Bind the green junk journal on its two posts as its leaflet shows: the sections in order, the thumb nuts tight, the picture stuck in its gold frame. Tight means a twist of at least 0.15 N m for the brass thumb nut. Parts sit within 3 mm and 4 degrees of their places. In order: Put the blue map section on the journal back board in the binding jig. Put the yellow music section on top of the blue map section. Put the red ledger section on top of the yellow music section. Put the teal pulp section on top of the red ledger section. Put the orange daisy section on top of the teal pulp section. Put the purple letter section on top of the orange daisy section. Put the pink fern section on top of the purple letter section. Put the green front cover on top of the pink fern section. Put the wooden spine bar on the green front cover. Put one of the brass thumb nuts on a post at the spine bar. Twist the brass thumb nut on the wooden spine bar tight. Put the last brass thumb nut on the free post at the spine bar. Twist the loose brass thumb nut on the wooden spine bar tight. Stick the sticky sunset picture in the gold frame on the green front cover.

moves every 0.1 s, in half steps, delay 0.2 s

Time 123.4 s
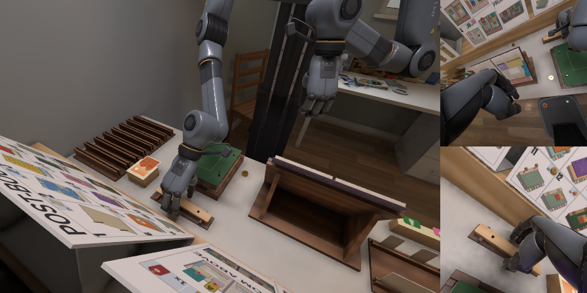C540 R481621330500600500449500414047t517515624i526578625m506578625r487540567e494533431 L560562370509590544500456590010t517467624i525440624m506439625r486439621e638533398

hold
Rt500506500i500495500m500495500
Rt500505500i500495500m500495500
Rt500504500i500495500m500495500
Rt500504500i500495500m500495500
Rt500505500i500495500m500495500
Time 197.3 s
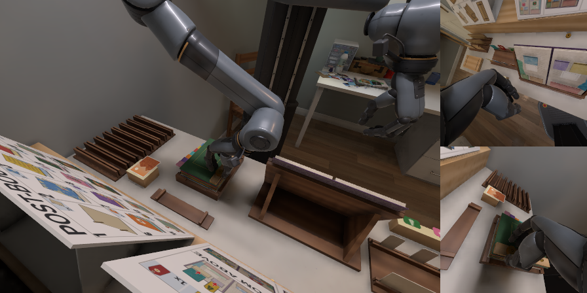C540 R505609351501600500427500568029t516524624i526569625m506570625r487540566e463507366 L594562350488590543458456580010t517467624i525440624m506439625r486439621e650533412

hold
R500500500
Rt500503500i500498500m500497500
Rt500505500i500495500m500495500
Rt500505500m500495500
Rt500504500i500495500m500494500
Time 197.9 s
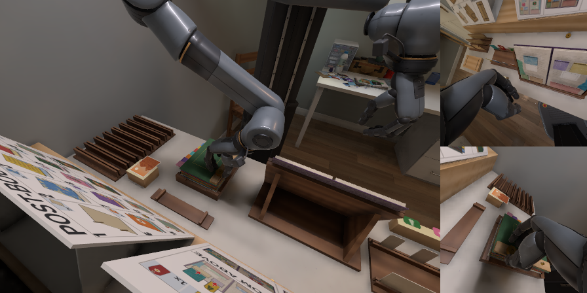C540 R505609351501600500424500565028t517525624i526569625m506569625r487540566e464507365 L594562349488590543458456580010t517467624i525440624m506439625r486439621e650533412

Rt500499500i500495500m500495500
Rt500501500i500499500m500499500
Rt501505499i500499500m500499499r500500499
Rt501510498i500498499m500497498r500500497
Rt501511497m500496498
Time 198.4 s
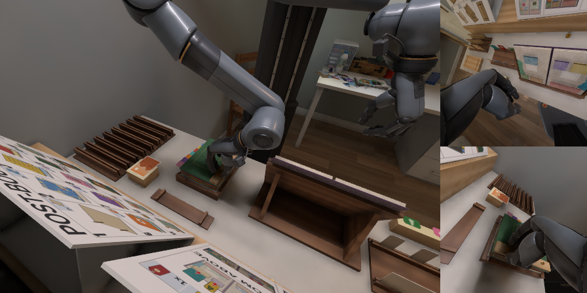C540 R505609351501600500424500565018t516528624i525562625m506562625r487540566e464507365 L594562349488590543458456580010t517467624i525440624m506439625r486439621e650533412

R500500500500506500500i500498499r500500497
R500500502500516500500t501510497i500496499m500494498r500500497
R498500502500530500500
R498498502500544500500t501509498r500500497
R500498502500560500500i500497499
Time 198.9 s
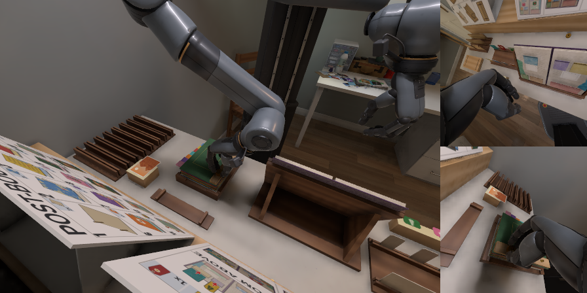C540 R505609350501600500429500571014t517531623i525561624m506562624r487541562e464507366 L594562349488590543458456580010t517467624i525440624m506439625r486439621e650533412

R500500502500574500500t501510498r500501497
R500500502502586500500
R500500502502592500500
R500500502500596500500r500501499
R498500502500596500500
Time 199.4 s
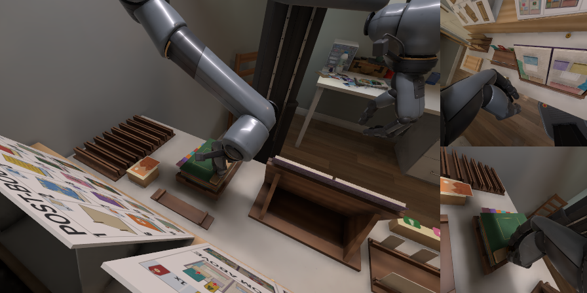C540 R505609351500600500489500599013t516531624i525560624m506562625r487541558e460507371 L594562349488590543458456580010t517467624i525440624m506439625r486439621e650533412

R500500502500594498500e467480544
R500500502500594498500t503508498i500499500m500495498r500501499
R500502502500596500500t503505499m500497499r500500501
R502502502500596500500
R502502502498596500500i500499500r500499503
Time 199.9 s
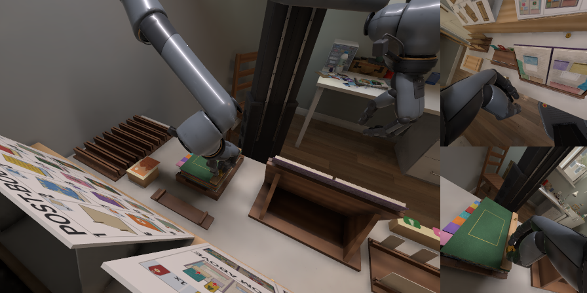C540 R505609351500600500571499570012t516532623i525560624m506561624r486543557e452503382 L594562350488590543458456580010t517467624i525440624m506439625r486439621e650534412

R500502502498596500500
R500502502498594500500t502506498i500499500m500497499
R502504500498590500500
R504504500498586498500e513520601
R506502500498580498500e546552643
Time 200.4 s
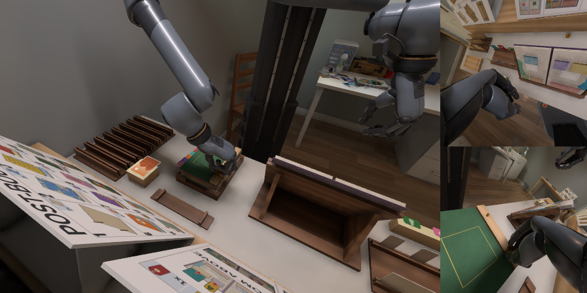C540 R506608352500600501599501488011t516533623i525560624m506561624r487542560e446496399 L594562350488590543458456580010t517467624i525440624m506439625r486439621e650533412

R504504502498568500500
R500504502498554502500t501506499i500499500
R500504502498538502500
R500506502498524502500
Rt501504499m500496499
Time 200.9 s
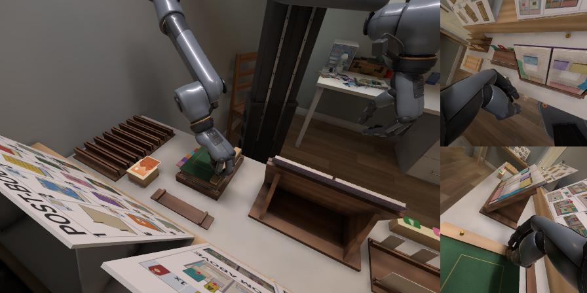C540 R506608351501600500572499431008t517535622i525559624m506561624r487542560e457506429 L594562350488590543458456580010t517467624i525440624m506439625r486439621e650533412

R498506502500502502500t501506499i500499500r500500499
Ri500498499m500495498r500500498
Rt501506498r500501498
R502506502
R502506502500488502500t501501500i500501500m500498499r500500501
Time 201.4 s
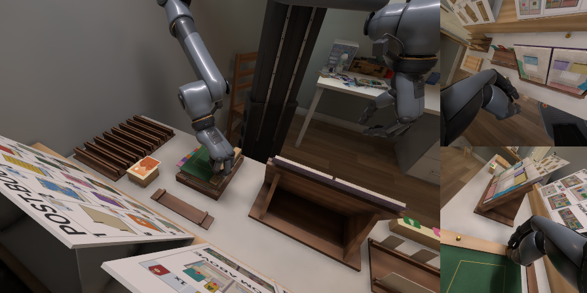C540 R506608351501600500566499425006t516537622i525558624m506561625r487542558e463509436 L594562350488590543458456580010t517467624i525440624m506439625r486439621e650533412

R502506502500474500500t500493502i501506501m500504500r500499505
R504506502500450500500t500487502i501510501m500508500r500498507
R504506502500428500500t500486502i501509501r500498507e409434344
R494508502500418502500t501486501m500505500e432432330
R486508503500418502500t500487501e466456364
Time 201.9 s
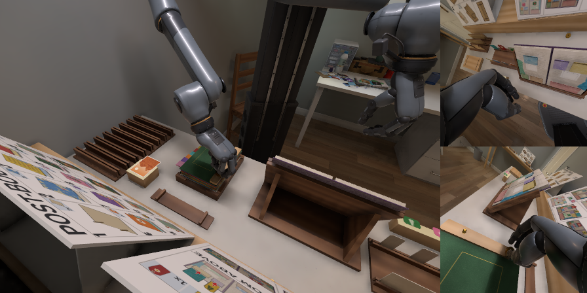C540 R507608351501600499584499445016t516534622i525566625m506566624r487541564e454504425 L594562350488590543458456580010t517467624i525440624m506439625r486439621e650533412

R492500499500414500500t500494500
R500496504502402500500t500501500
R502498504502392500500t500503500
R502498500500388498500t500503500
R502500496500388500500
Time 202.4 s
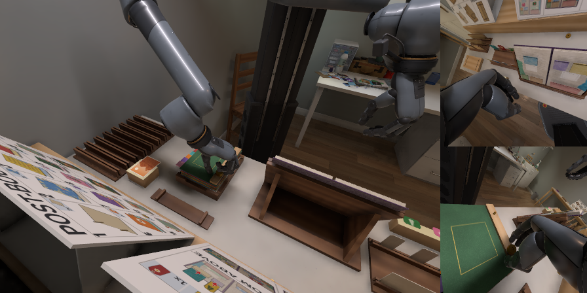C540 R505609352500600499599500514031t517521623i525569625m506569624r487540566e446496394 L594562349488590543458456580010t517467624i525440624m506439625r486439621e650534411

R500500496502388502500
R500500496502386502500
R500500498500386500500
R500500498500388500500e536514445
R500500498500388502500e535510449
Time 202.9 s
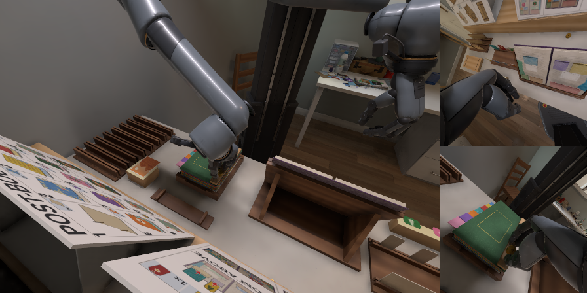C540 R505609351501600500530500595029t517524623i526569625m506569624r487540566e454504377 L594562349488590543458456580010t517467624i525440624m506439625r486439621e650534411

R500500496498390502500
R500500498498402502500
R500498498500418502500
R502498498500442500500
R502498498500464500500
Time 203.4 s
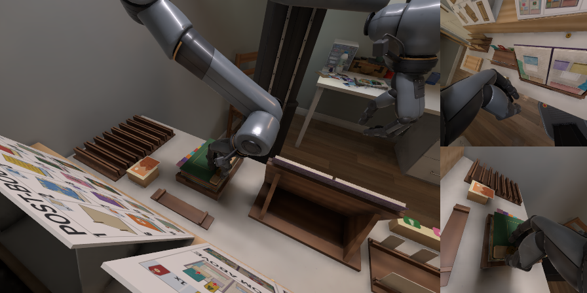C540 R505609351501600500440500580029t517524623i526569625m506569624r487540566e462506366 L594562349488590543458456580010t517467624i525440624m506439625r486439621e650534411

hold
R500500500
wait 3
Ri500498500m500499500
Rt500506500i499494500m500495500
Rt500510500
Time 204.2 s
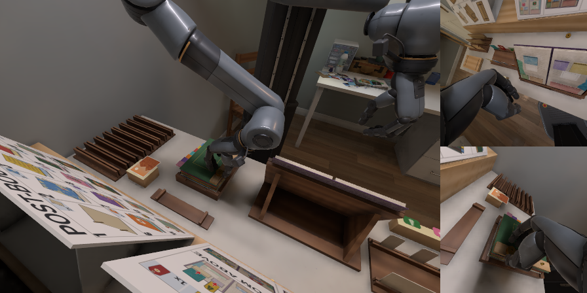C540 R505609351500600501424500565029t517524623i525569625m506569624r487540566e464507364 L594562350488590543458456580010t517467624i525440624m506439625r486439621e650534411

Rt500504500i499494500m500495500
Rt500498500i500496500m500495500
Rt500501500i500499500m500501500
Rt500506499i500498499m500500499r500500499
Rt501511498i500497499m500498499r500500497
Ri500496499m500497499
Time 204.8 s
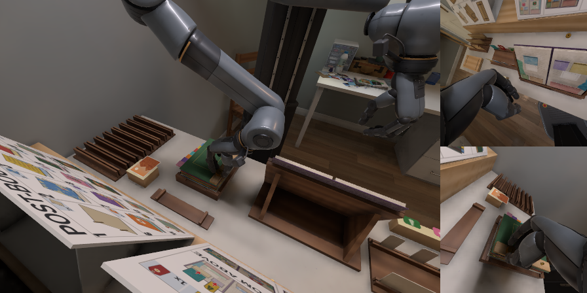C540 R505609351500600501424500565017t517528624i525561625m506562625r487540566e464507364 L594562349488590543458456580010t517467624i525440624m506439625r486439621e650534411

Rt501510497m500497499r500500497
Rr500500497
R498502502500504500500t501510497i500495498m500496499r500500497
R498500502500512500500t500506499i500497499m500498500r500500497
R498500504500524500500r500501498
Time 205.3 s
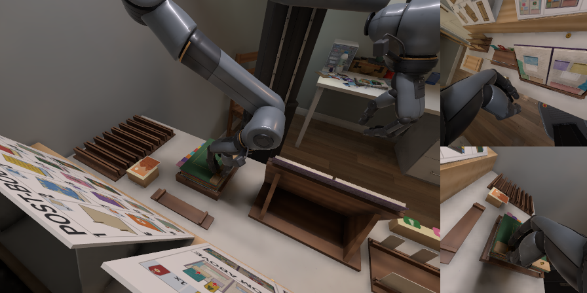C540 R505609350501600500424500565013t517531623i525560625m506562624r487540562e464507364 L594562349488590543458456580010t517467624i525440624m506439625r486439621e650534412

R498502502500538500500
R498502502500556500500
R498500504500572500500
R498500504502584500500t504507498i500499500m500498499r500501501
R500502504502592500500
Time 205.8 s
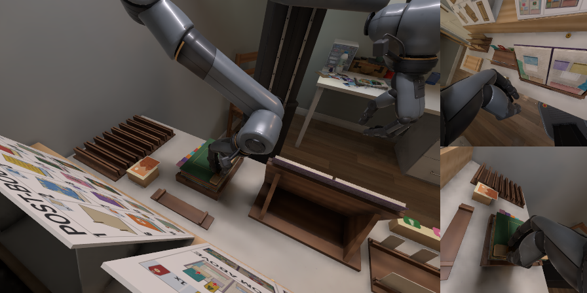C540 R505609351501600500441500580013t515531624i525559624m506562624r487541559e462506366 L594562349488590543458456580010t517467624i525440624m506439625r486439621e650534411

R500504504500596500500
R500502504500598500500
R500504504500598498500
R500504504500598498500
R502504502500598498500t501505499
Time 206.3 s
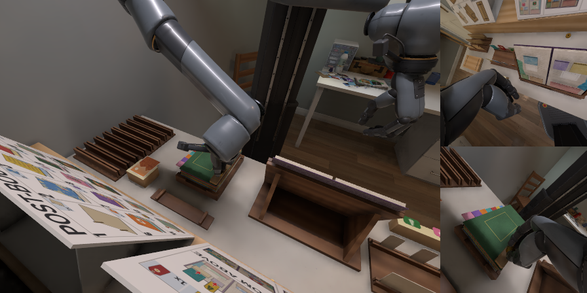C540 R505608351500600500527500596011t516532623i525558624m506561624r487542560e456504375 L594562349488590543458456580010t517467624i525440624m506439625r486439621e650534411

R502504500500598498500
R502504500500598498500
R502504500500596500500e478472554
R502504500500596500500
R502506498498594500500
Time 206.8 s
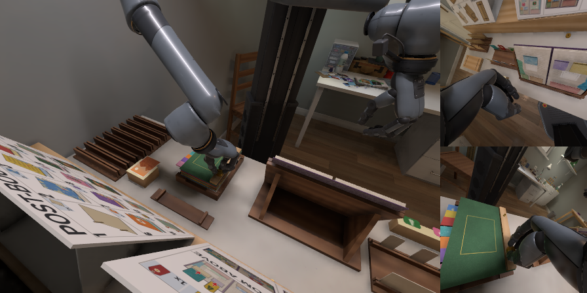C540 R505608352500600500593500537009t516534622i524557624m506562624r487542560e448498390 L594562350488590543458456580010t517467624i525440624m506439625r486439621e650534412

R502506496498590500500e504508588
R504504496498582498500e529544630
R502504498498572498500
R500504500498562500500i500500499
R500504500498546502500i500499500
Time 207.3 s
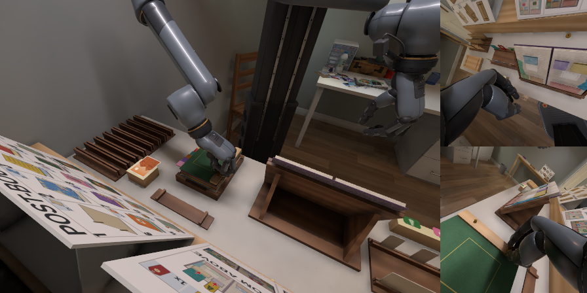C540 R506608352500600501590500456009t516534622i524557624m506561624r487542560e447498411 L594562350488590543458456580010t517467624i525440624m506439625r486439621e650533412

R500506500498530502500
R498506498498516502500i500500501
R496506498
R496506498500502500500
hold
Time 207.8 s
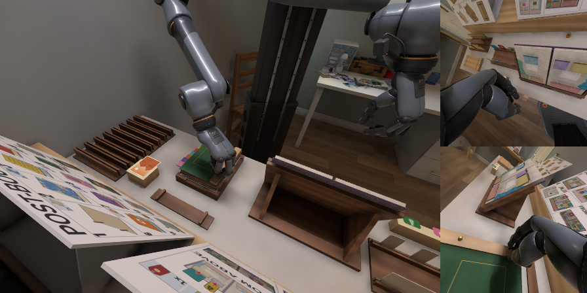C540 R507608352500600500568500426006t517536622i524555623m506561624r487542560e462508435 L595562350488590543458456580010t517467624i525440624m506439625r486439621e650534411

hold
R494506498t501501500i500502500m500499500r500499501
R494508496500496502500t500496501i501507501m500502500r500499503
R496508496500480500500t500490501i501512501m500506500r500499505
R498506496500462500500t500488502i501513502m500507501r500499505
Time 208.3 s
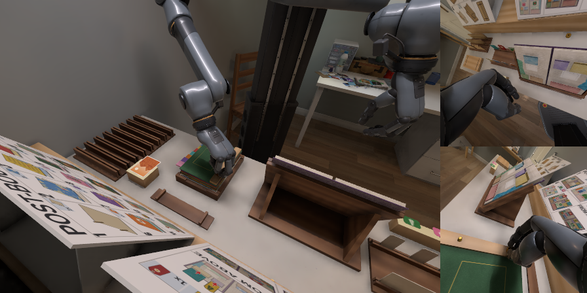C540 R507608352501600500567500426006t517536622i524556623m506562624r487541561e462508435 L595562350488590543458456580010t517467624i525440624m506439625r486439621e650534411

R500506496500442500500t500488502i501509501m500506501
R500502496500430500500t500494501i500503500e426428335
R490500497500434502500t500499500m500501500e456436353
R492496499500444500500e483460399
R498498502500460500500e496486446
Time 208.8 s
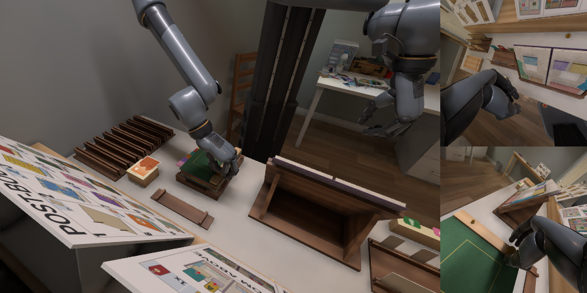C540 R506609351500600500593500464029t517523624i526569625m506569625r487540566e447498409 L594562349488590543458456580010t517467624i525440624m506439625r486439621e650534411

R502502504
R500506502
hold
hold
hold
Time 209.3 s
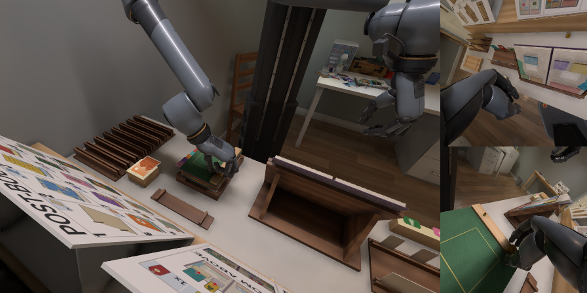C540 R506610352500600499599500486028t517524624i526569625m506569625r487540566e445493396 L594562350488590543458456580010t517467624i525440624m506439625r486439621e650534411

hold
Rt500506500i500495500m500495500
hold
Rt500506500i500495500m500495500
Rt500505500i499494500m500495500
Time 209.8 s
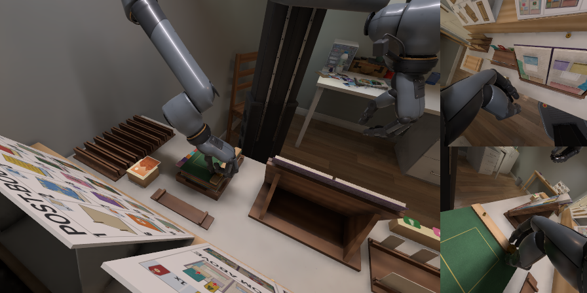C540 R506610351500600499599500486023t517527624i525567625m506567625r487540566e445493395 L594562350488590543458456580010t517467624i525440624m506439625r486439621e650534411

Rt500500499m500495500
Rt500502499i500498499m500499499
Rt501516495i499492497m500494497r500500499
Rt503531489i499486495m500488494r500500497
Rt504534486i499482494m500486494
Rt504536483i498480492m500485492r500500497
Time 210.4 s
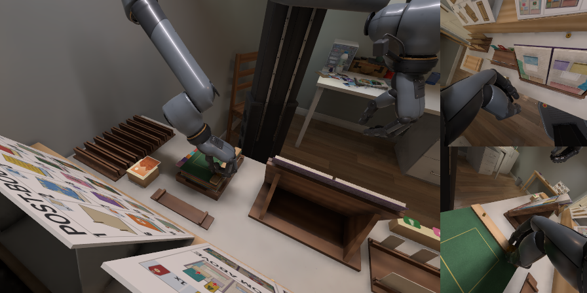C540 R506610351500600500599500486016t517530623i525564625m506562624r487540566e445493395 L594562350488590543458456580010t517467624i525440624m506439625r486439621e650534411

R500502500500498500500t504536483i498478492m500484492r500500497
Ri498478491r500500497
R500502500500506502500r500500497
R500502500500520502500
R500502500500536502500r500501497
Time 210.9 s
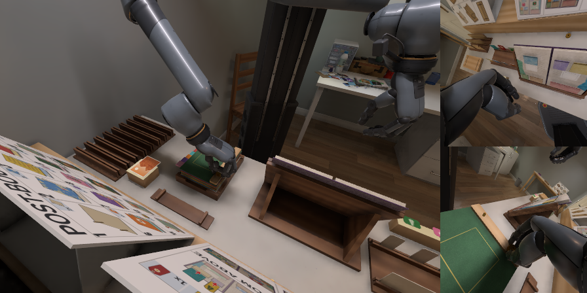C540 R506610351501600500599499485014t517533623i525564625m506561624r487540561e445493395 L594562350488590543458456580010t517467624i525440624m506439625r486439621e650534411

R502502500500550500500
R504502500500552500500
R502500498500544500500t508536483i499483493m500482491r500501499
R498500496498530502500
R498500496498514502500t512535483i499485494m500480490r500501499
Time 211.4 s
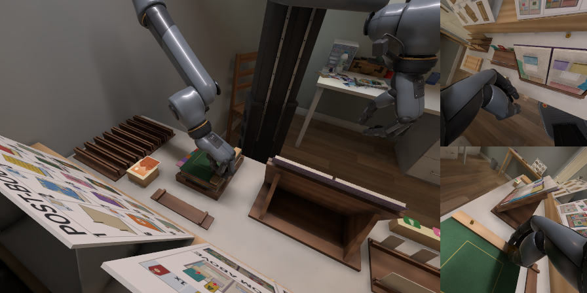C540 R506610352501600500586499450012t512533623i525559624m506563624r487541557e447497409 L594562350488590543458456580010t517467624i525440624m506439625r486439621e650534411

hold
R498502494t513535482i499486494r500501500
hold
R496500496t507519494i499493498m500489496
R498498496500504502500t499500500i500499500m500499500r500499500
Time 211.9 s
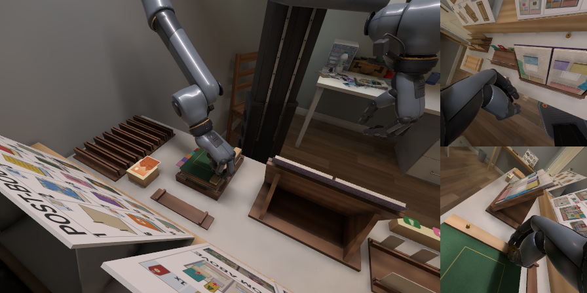C540 R506610352501600500582499442012t512533623i525559624m506564625r486543557e450501419 L594562350488590543458456580010t517467624i525440624m506439625r486439621e650534411

R500496494500496502500t499499500i500501500m500501500
R500498496500482500500t499499500m500502500
R502500496500464500500t500499500i500501500m500503500
R502500496500450500500t500498500i500502500m500503500e469448372
R498498496502448500500t502493500i501507500m500505500r500499504e482452379
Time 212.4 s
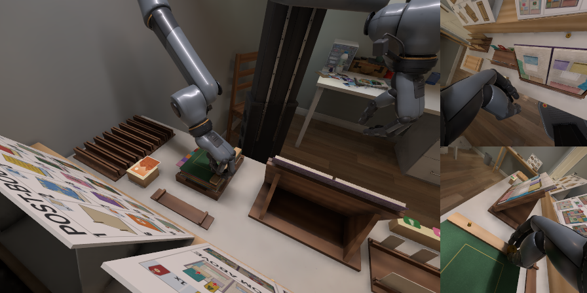C540 R506610352501600499587499450017t511530623i525561624m506566625r487542557e448499415 L594562350488590543458456580010t517467624i525440624m506439625r486439621e650534411

R496498498502456500500t504494500m500503500r500499505e494470418
R500498502502468500500t504496500i500505500m500501499r500498506e501490458
R500500504t503500500r500499506
R500502504
R500502502
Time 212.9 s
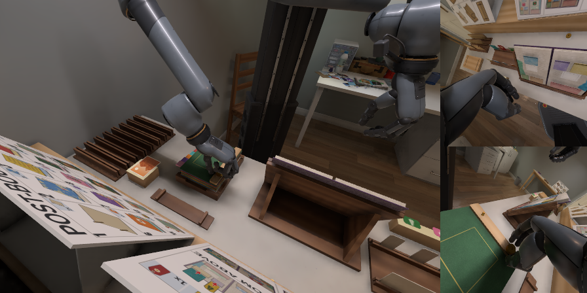C540 R506610351500600500599500486029t515523623i525568624m506570625r487540563e444491391 L594562349488590543458456580010t517467624i525440624m506439625r486439621e650533411

Rr500501501
hold
Rr500500501
Rt501505500i500496500m500496500
hold
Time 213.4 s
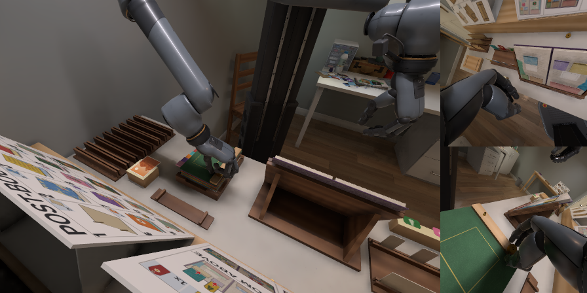C540 R506610351500600500599500486029t516524623i526569624m506569624r487540566e445491391 L594562349488590543458456580010t517467624i525440624m506439625r486439621e650533412

Ri500496500m500496500
Rt500503500i500496500m500496500
Rt500503500i500496500m500496500
Rt500499500i500495500m500496500
Ri499495500m500495500
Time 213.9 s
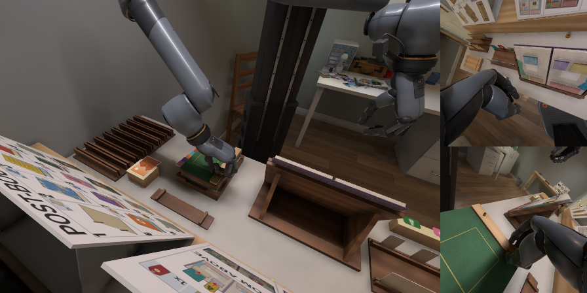C540 R506610351501600500599499486019t517529623i525565625m506564624r487540567e445491391 L594562350488590543458456580010t517467624i525440624m506439625r486439621e650533412

Ri499494500m500501500
Rt500507499i500496499m500498499
Rt502522493i499490496m500492496r500500498
R494504500500506502500t504535486i499484493m500485493r500500497
R496502500500518502500t504537483i498480491m500483491r500500497
R498502500500532500500i498478491r500500497
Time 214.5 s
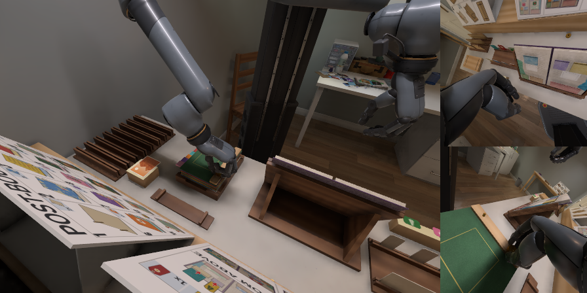C540 R506610351501600500599499485015t517530623i525563625m506561624r487540566e445491391 L594562350488590543458456580010t517467624i525440624m506439625r486439621e650533412

R502502500500546500500m500482491r500500497e506530582
R504502500500550500500r500500497e521552627
R500500500498546502500t507535483i499483493r500500497e533554626
R498500500498536502500e535542598
R496500498498520502500m500480490r500501497
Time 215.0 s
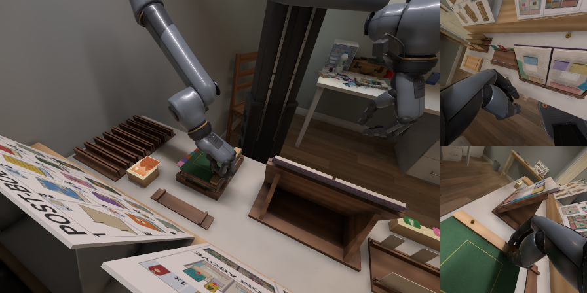C540 R507610352501600501588499452012t513532623i525559624m506562624r487540561e446496406 L594562350488590543458456580010t517467624i525440624m506439625r486439621e650533411

hold
Rt512535484m500478489
Ri499486494r500501499
Rt509525490i499490496m500484492
R498498496t502508498i500497499m500495498
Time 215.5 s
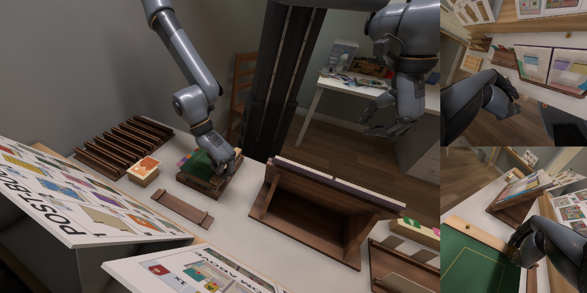C540 R506610352501600499582499442012t512532623i525558624m506563625r487541557e450501418 L594562350488590543458456580010t517467624i525440624m506439625r486439621e650533412

R498496496500500502500t499499500i500501500m500501500r500499501
R500496496500488500500t499499500i500501500m500501500
R502496496500472500500t500498500i500501500m500502500
R502498496500456500500t500498500i500501500m500503500e468454388
R498500496502448500500t501495500i501506500m500506500r500500502e478452379
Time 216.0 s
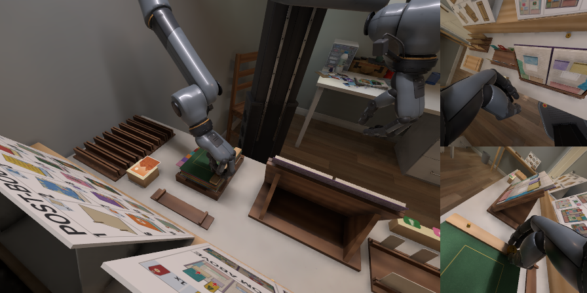C540 R506610352500600499585499448017t511530623i525561624m506564625r487541558e449499415 L594562350488590543458456580010t517467624i525440624m506439625r486439621e650533412

R496500498502454500500t504495500i501507500m500504499r500499505e491464402
R498498500502462500500t505496500i501507500r500499506e498480440
R500498504500476500500t504499500i500503500r500500505e502496474
R500502504r500500504
hold
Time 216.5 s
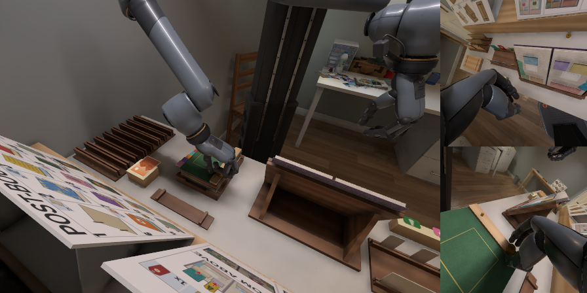C540 R506610351500600499599500484029t515523623i525568624m506569624r487540563e444490391 L594562349488589543458456580010t517467624i525440624m506439625r486439621e650533412

hold
hold
hold
Rm500499500
Rt500504500i500497500m500496500
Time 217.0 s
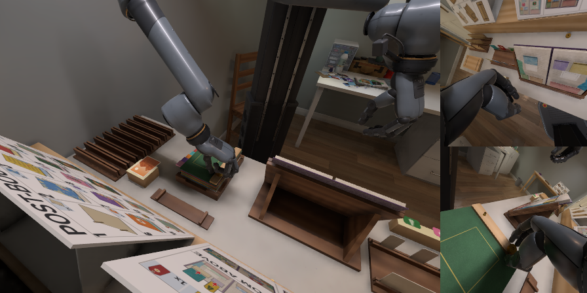C540 R506610351500600499599499486029t516524623i526569624m506570624r487540566e445491390 L594562349488590543458456580010t517467624i525440624m506439625r486439621e650533412

hold
Ri500497500m500496500
Rt500503500i500497500m500496500
R502500500i500497500m500496500
Rt500503500i500496500m500496500
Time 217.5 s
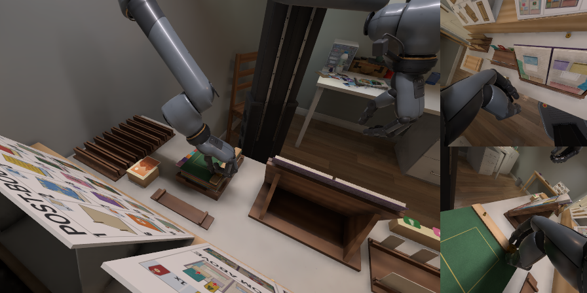C540 R506610351500600499599499486021t517528623i525566624m506565624r487540566e445491390 L594562350488590543458456580010t517467624i525440624m506439625r486439621e650533412

Rt500498500i500501500m500495500
Rt501502500i500499500m500499500
Rt502517495i499492498m500493497r500501498
Rt504531488i499485495m500487493r500500497
R498502500500510500500t503531487i499484494m500486492r500500497
R498502500500524502500t504533485i499482493m500485492r500500497
R500502500500538502500t504534485i499481493m500484492r500500497e500514552
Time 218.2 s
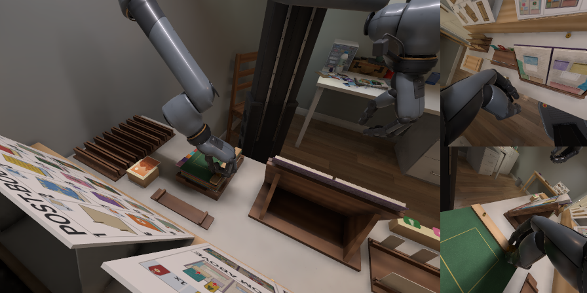C540 R506610351501600500599499486015t517530623i525564625m506560624r487540565e445491390 L594562350488590543458456580010t517467624i525440624m506439625r486439621e650533412

R504500500500550500500t504533485r500500497e511540603
R502500500500550500500i499484494r500500497e525552627
R500500500500542500500e534550616
R498500500498528502500t509534485i499488495m500482491r500501498e530534582
R496500498498514502500e517516541
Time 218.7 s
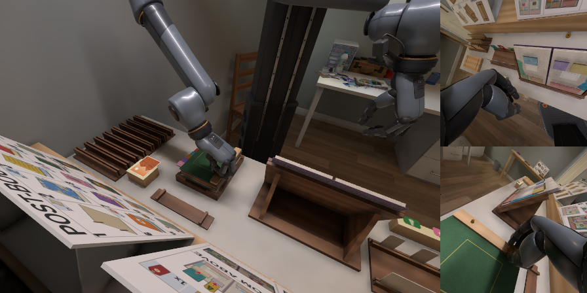C540 R506610351501600500588499452012t513531622i525559623m506561624r487540560e447497408 L594562350488590543458456580010t517467624i525440624m506439625r486439621e650533412

Rt512533485m500480490r500501498
hold
R496500498
Rt506518494i500495498m500489495
R496498496t499500500i500499500m500499500r500500501
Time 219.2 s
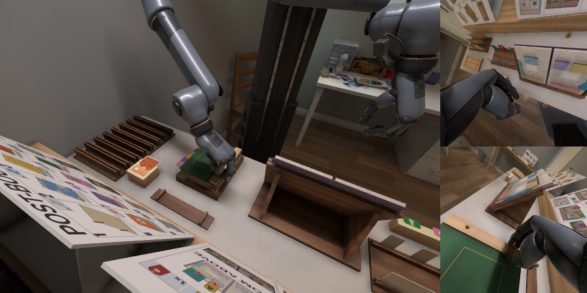C540 R506610352501600499581499442012t512532622i525558623m506563625r487541557e450501418 L595562350488590543458456580010t517467624i525440624m506439625r486439621e650534412

R498496496502494502500t499499500i500501500m500501500
R500498498500482500500t499498500m500501500
R500498498500466500500t500498500i500501500m500502500e472464416
R500500498500452500500t500498500i500502500m500503500e472454384
R498500498500448500500t502494500i501507500m500505499r500499503e482454381
